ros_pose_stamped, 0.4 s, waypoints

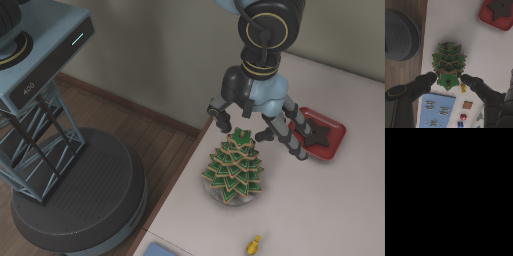R 700 9 225, -1 -1 -100, 100 8 -1, 50, tips 0 -38 176, 30 123 158, 0 36 178, -30 122 160. Camera 746 -380 759, -23 54 -81, 92 39 0
pose: {position: {x: 0.6996, y: 0.0094, z: 0.2247}, orientation: {x: -0.678, y: -0.735, z: 0.005, w: 0.000}}
gripper: {position: 0.0503}
thumb: {thumb_x: 0.0000, thumb_y: -0.0380, thumb_z: 0.1762}
index: {index_x: 0.0303, index_y: 0.1233, index_z: 0.1581}
middle: {middle_x: 0.0000, middle_y: 0.0356, middle_z: 0.1781}
ring: {ring_x: -0.0303, ring_y: 0.1216, ring_z: 0.1599}

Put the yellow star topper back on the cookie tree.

pose: {position: {x: 0.6997, y: 0.0095, z: 0.2296}, orientation: {x: -0.678, y: -0.735, z: 0.001, w: -0.001}}
gripper: {position: 0.0505}
thumb: {thumb_x: 0.0000, thumb_y: -0.0387, thumb_z: 0.1761}
index: {index_x: 0.0303, index_y: 0.1245, index_z: 0.1569}
middle: {middle_x: 0.0000, middle_y: 0.0354, middle_z: 0.1780}
ring: {ring_x: -0.0303, ring_y: 0.1251, ring_z: 0.1564}
